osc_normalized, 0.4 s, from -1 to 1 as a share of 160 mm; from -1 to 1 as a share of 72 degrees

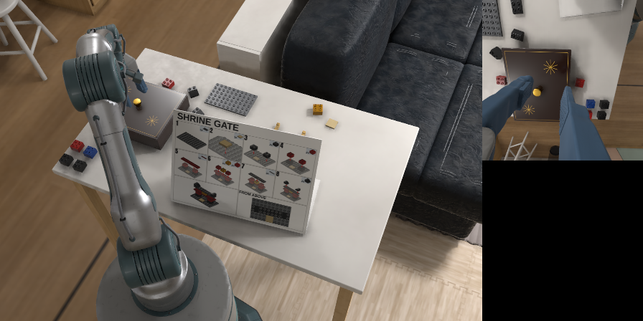R 554 182 192, 2 0 -100, -81 59 -1, 50. Base. Camera -457 -317 1376, 56 10 -82, 7 -100 -7

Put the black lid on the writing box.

[-0.020, -0.008, 0.020, 0.000, 0.000, 0.000, -0.12, 0.000, 0.000, 0.000]
